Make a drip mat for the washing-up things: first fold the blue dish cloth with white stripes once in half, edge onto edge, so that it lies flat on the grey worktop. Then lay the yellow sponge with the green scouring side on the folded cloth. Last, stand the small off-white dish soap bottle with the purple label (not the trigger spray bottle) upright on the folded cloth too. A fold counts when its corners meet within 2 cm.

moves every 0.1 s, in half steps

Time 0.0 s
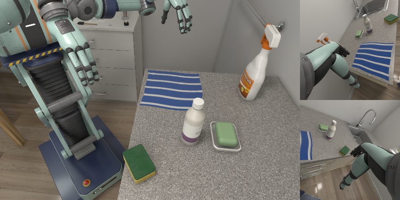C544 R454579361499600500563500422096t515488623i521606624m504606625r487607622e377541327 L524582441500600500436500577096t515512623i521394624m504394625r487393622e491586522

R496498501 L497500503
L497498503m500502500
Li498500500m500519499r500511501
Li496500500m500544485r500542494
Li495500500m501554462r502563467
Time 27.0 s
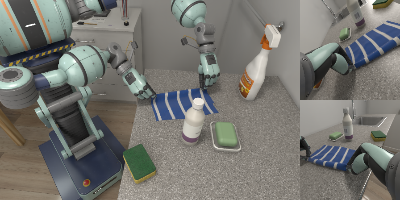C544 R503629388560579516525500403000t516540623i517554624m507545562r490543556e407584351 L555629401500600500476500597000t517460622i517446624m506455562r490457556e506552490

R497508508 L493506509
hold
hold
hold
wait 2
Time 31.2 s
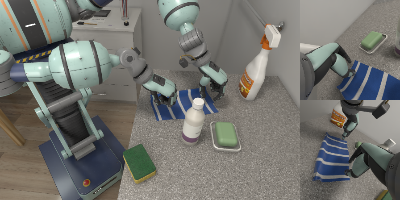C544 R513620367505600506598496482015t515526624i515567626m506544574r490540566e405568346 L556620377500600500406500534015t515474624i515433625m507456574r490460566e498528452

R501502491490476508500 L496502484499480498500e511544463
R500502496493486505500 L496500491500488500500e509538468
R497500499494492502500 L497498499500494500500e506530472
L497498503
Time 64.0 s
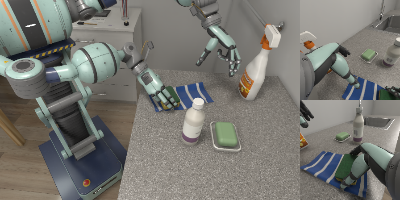C544 R517628386555582517530500405096t515488623i524605625m506606625r490540566e412582359 L556595386483594471414500551096t515511623i524396625m506396625r490459566e504541489

R494448500 L481478484t500493501i500505500m500506500
R485438495 L474470478500502500500i500504500m500505501
R469442486 L469466471i500503500m500503500
R451454474 L470464469t500501499
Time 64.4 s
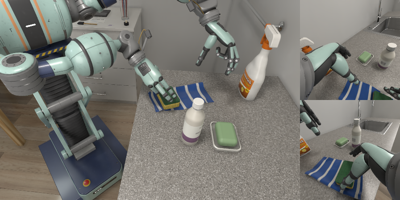C544 R514615384555582517530500405096t515488623i524604625m506606625r490540566e411576355 L552589380482594471414500552082t515502625i523405626m506405625r490459566e503537485

R430472459e453502430 L470464469t500500499
R416486449 L469466469t500501500m500501500
R410494447 L469466469t500494501i500503500m500503500r500500499
R408494448 L468466468500502500500t500498500i500501500m501500500r500501500
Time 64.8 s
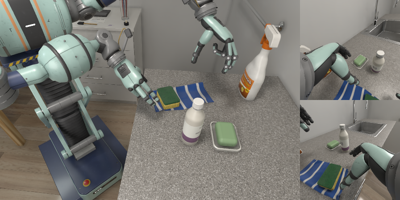C544 R497611373555582517530500405096t515488623i524604625m506606625r490540566e399575338 L546582372482594471414500552080t515502625i523407625m506407625r490459565e501532480

R407494449 L466472464t500497500i500501500m500501500
R409494450 L459484456t500503499i500499500m500498500r500500501
R414494450 L449498443500502500500m500499500
R421494454 L445510436t500500499
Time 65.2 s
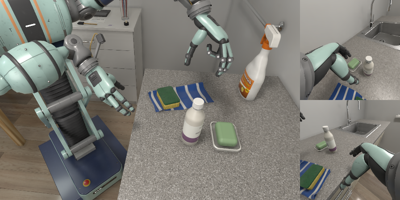C544 R477610361555582517530500405096t515488623i524604625m506606625r490540566e381574324 L537578361482594471415500553080t515502624i523407626m506406625r490460566e499527471

R439496466 L445518436t500499500i500499500
R460498479 L452518444498502501500
R480498493 L466512464
R494498500 L480508482
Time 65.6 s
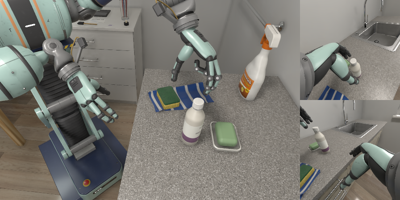C544 R468609355555582517530500405096t515488623i524604625m506606625r490540566e371574319 L528582348481594471416500554079t515501624i523406626m506406625r490460566e497524459

hold
L497498503
hold
hold
L497498503
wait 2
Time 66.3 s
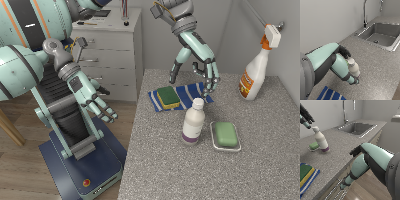C544 R468609355554582517530500405096t515488623i524604625m506606625r490540566e371574319 L527582347481594471416500554079t515501624i523406626m506406625r490460566e497524458

hold
L508500503
R499500503 L520502503
L534512499501500497500
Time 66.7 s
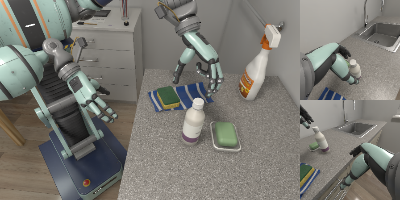C544 R468609355554582517530500405096t515488623i524604625m506606625r490540566e371574319 L530583347481594471416500554079t515501624i523406626m506406625r490460566e497525458

L540524497
L529538493
L515550488
R497498503 L499560486
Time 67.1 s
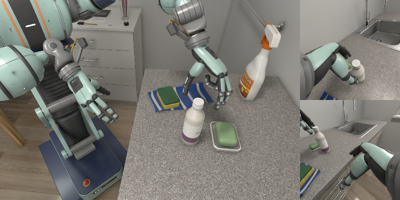C544 R468610355554582517530500405096t515488623i524604625m506606625r490540566e371574319 L537593345482594472416500554079t515501624i523406626m506406625r490460566e499530454

L488560485
L484556487
L487546490
L489534494e507540463
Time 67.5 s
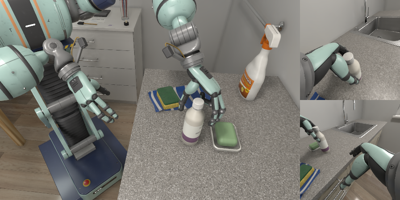C544 R468610355554582517530500405096t515488623i524604625m506606625r490540566e371574319 L534605341482594472416500554079t515501624i523406626m506406625r490460566e500533448

L492520497e505536470
L494508502e502526473
Le500520474
hold
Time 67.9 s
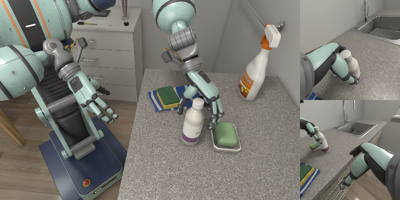C544 R468610355554582517530500405096t515488623i524604625m506606625r490540566e371574319 L534607341482594472416500554079t515501624i523406626m506406625r490460566e500535447

Lt500498500i500501500m500502500
Lt500495500i500505500m500505500
Lt500492500i500508500m500509500
Lt500490500i500510500m500510500
Lt500489500i500510500m500511500
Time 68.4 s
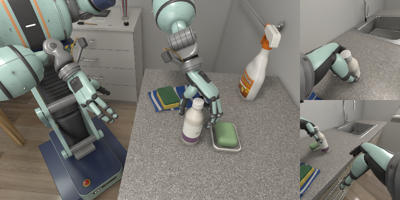C544 R468610355554582517530500405096t515488623i524604625m506606625r490540566e371574319 L534607341482594472416500554066t515494624i523413626m506414625r490460566e500535447

Lt500489500i500510500m500511500
Lt500490500i500510500m500505500
Lt500503500i500505500m500499500
Lt500499500i500501500m500502500
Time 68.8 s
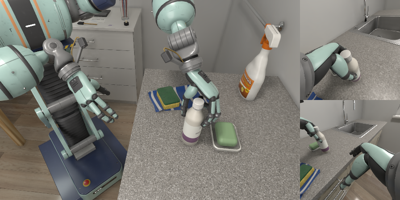C544 R468610355554582517530500405096t515488623i524604625m506606625r490540566e371574319 L534606341482594472416500554049t515487625i524424626m506422625r490460566e500535447

Lt500493499i500502499m500505499r500500498
Lt501486498i500505499m500507498r500500497
Lt501485498i499506499m500507498r500500497
Lt501484498i499508499m500508498r500500497
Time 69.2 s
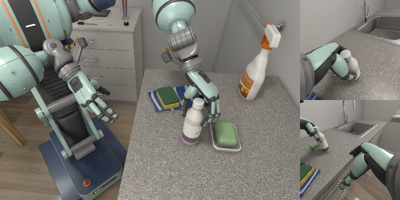C544 R468610355554582517530500405096t515488623i524604625m506606625r490540566e371574319 L534607341482594472416500554047t515485624i524424625m506423625r490460564e500535447

Lt501485498m500509498r500500497
Lr500500497
Lr500500497
hold
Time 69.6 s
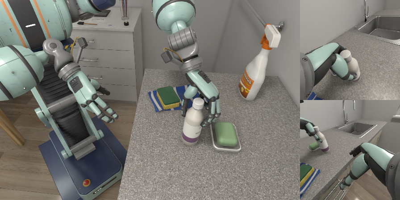C544 R468610355554582517530500405096t515488623i524604625m506606625r490540566e371574319 L534607341482594472416500554046t515485624i524425625m507424625r490460560e500535447

L497496503r500499497
L497488503
L495476504
L497456508r500499499
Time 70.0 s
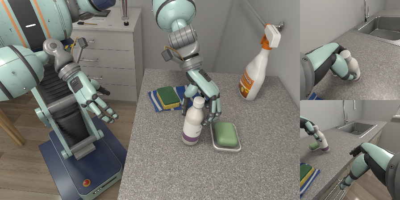C544 R468610355554582517530500405096t515488623i524604625m506606625r490540566e371574319 L534605340482594472416500554046t515485624i524425625m507424625r490459557e500535448

L498438516
L503434535
L508436553
L514444574
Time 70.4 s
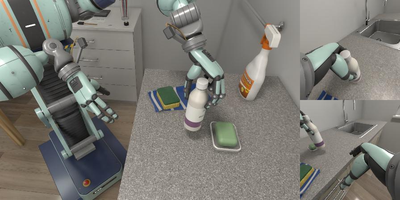C544 R468610355554582517530500405096t515488623i524604625m506606625r490540566e371574319 L535592347482594472416501554046t515485624i524425625m507424625r490458556e500530456

L516450588
L518464594
L519476596
L519498596501500502500
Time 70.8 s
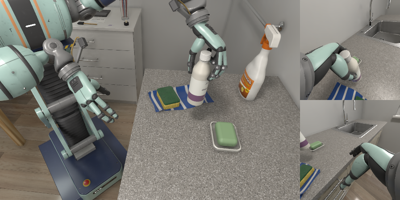C544 R468610355554582517530500405096t515488623i524604625m506606625r490540566e371574319 L539584367482594471416501554046t515485624i524425625m507424625r490458556e501531476

L518518594
L518532594
L516540588500500500500
L512544573
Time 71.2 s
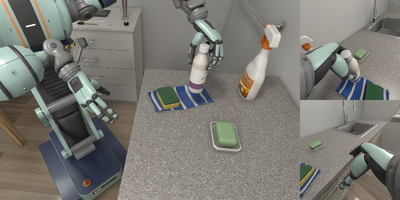C544 R468610355554582517530500405096t515488623i524604625m506606625r490540566e371574319 L543591386482594471416500554046t515485624i524425625m507424625r490458556e501540495

L509548555
L504548531
L499546513
L498536505
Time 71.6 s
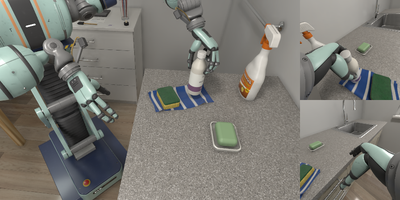C544 R468610355554582517530500405096t515488623i524604625m506606625r490540566e371574319 L545602393481594471416500554046t515485624i524425625m507424625r490458556e502547501

L498524505
L496514506
L496506506
hold
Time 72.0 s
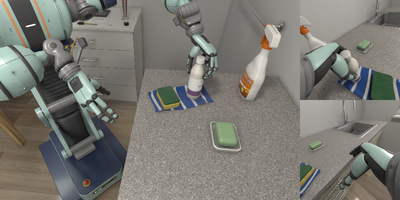C544 R468610355554582517530500405096t515488623i524604625m506606625r490540566e371574319 L545606394481594471416500554046t515485624i524425625m507424625r490458556e502548500

L497498503
hold
hold
hold
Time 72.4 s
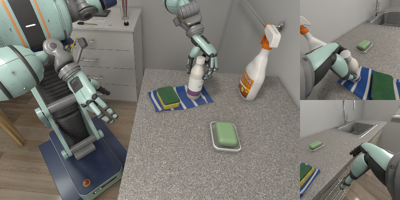C544 R468610355554582517530500405096t515488623i524604625m506606625r490540566e371574319 L545606393481594471416500554046t515485624i524425625m507424625r490458556e502548500

L496500506
L497502503
L497504503
L495496504
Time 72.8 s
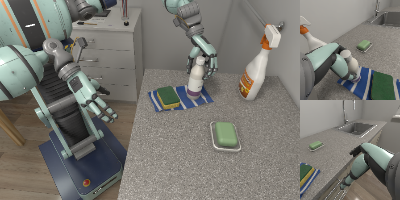C544 R468609355554582517530500405096t515488623i524604625m506606625r490540566e371574319 L545607393482594471416500554046t516485624i524425625m507424625r490458556e502548500

hold
L498498505
hold
R496498501
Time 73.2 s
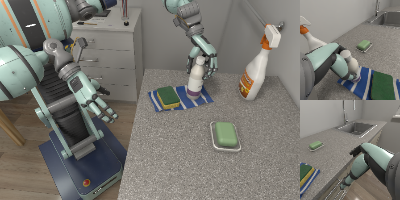C544 R468610355554582517530500405096t515488623i524604625m506606625r490540566e371574319 L545606393481594471416500554046t516485624i524425625m507424625r490458556e502548500

hold
Lt501491499i500504499m500505499
Lt500498500i500501500m500501500
Lt500501500i500499500m500499500
hold
Lt500501500i500499500m500499500
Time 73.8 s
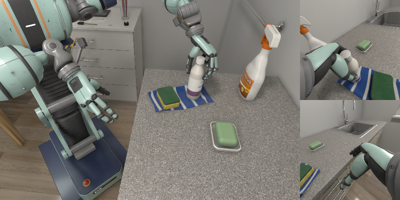C544 R468610355554582517530500405096t515488623i524604625m506606625r490540566e371574319 L545606394481594471416500554049t515487624i524424625m507422625r490458556e502548500

Li500499500m500499500
Lt500504500i500496500m500496500
Lt500507500i500491500m500492500r500501504
Lt500508500i500489500m500490500r500502506
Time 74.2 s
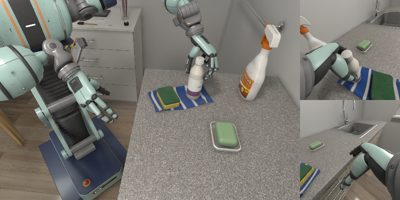C544 R468610355554582517530500405096t515488623i524604625m506606625r490540566e371574319 L545606394481594471416500554058t515491625i524419625m507418625r490458557e502548500

Li500491500r500502506
Lt500502500r500501505
Lr500500504
L498496505t500502500i500498500m500497500
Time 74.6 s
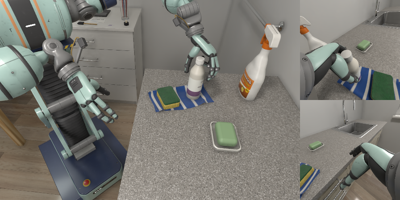C544 R468610355554582517530500405096t515488623i524604625m506606625r490540566e371574319 L545606394481594471416500554071t515496625i524410626m507411625r490460565e502548500

L498488507
L503474512
L507456517
L509440522
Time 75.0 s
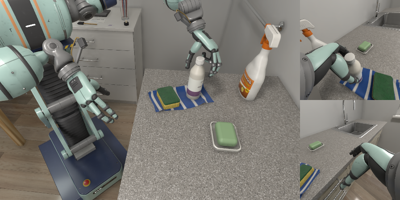C544 R468610355554582517530500405096t515488623i524604625m506606625r490540566e371574319 L546601395481594471416500554075t515498625i524409626m507408625r490460566e501548502

L508430527
L507428534
L503436546
L494446561
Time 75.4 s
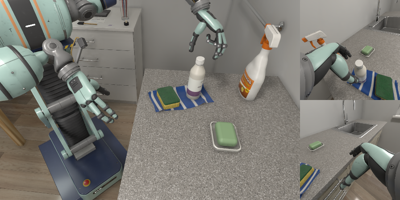C544 R468610355554582517530500405096t515488623i524604625m506606625r490540566e371574319 L548587402481594471416500554075t515498625i524409626m507408625r490460566e499548507

L484458575
L477468584
L476476580
L480482568
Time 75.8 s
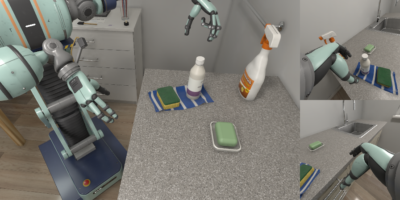C544 R468609355554582517530500405096t515488623i524604625m506606625r490540566e371574319 L544579418482594470416501554075t515498625i524409626m507408625r490460566e496562518

L484490547
L489494528
hold
hold
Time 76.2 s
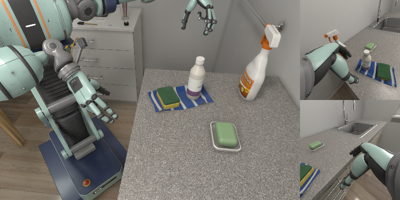C544 R468610355554582517530500405096t515488623i524604625m506606625r490540566e371574319 L543578424481594471416500554075t515498625i524409626m507408625r490460566e495569520

hold
L495500504
hold
hold
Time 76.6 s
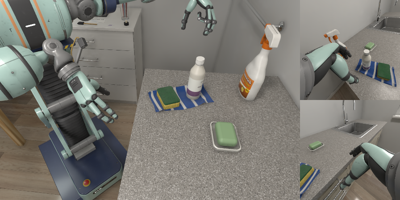C544 R468610355554582517530500405096t515488623i524604625m506606625r490540566e371574319 L542578424481594471416500554075t515498625i524409626m507408625r490460566e495569520

hold
hold
hold
hold
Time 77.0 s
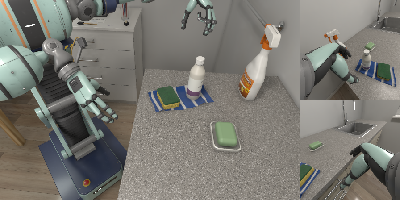C544 R468610355554582517530500405096t515488623i524604625m506606625r490540566e371574319 L542578424481594471416500554075t515498625i524409626m507408625r490460566e495569520

hold
hold
hold
hold
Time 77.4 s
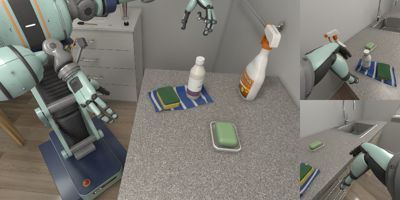C544 R468610355554582517530500405096t515488623i524604625m506606625r490540566e371574319 L542578424481594471416500554075t515498625i524409626m507408625r490460566e495569520

done
